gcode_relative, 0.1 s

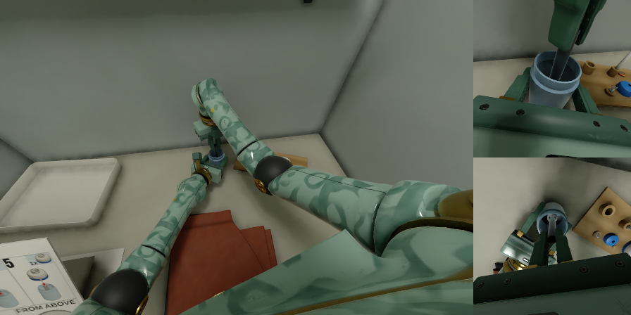R 573 -135 120, 0 0 -100, 15 -99 0, 13. L 578 -140 41, 70 -65 -30, -68 -74 0, 63. Base. Camera 125 -30 600, 58 -25 -77, -39 -92 0

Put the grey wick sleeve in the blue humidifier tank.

T1 G91 G1 X0.2 Y0.3 Z-3.3 A0.0 B0.0 C0.0 S0.0
T2 G91 G1 X0.0 Y0.0 Z0.0 A0.0 B0.0 C0.0 S52.8
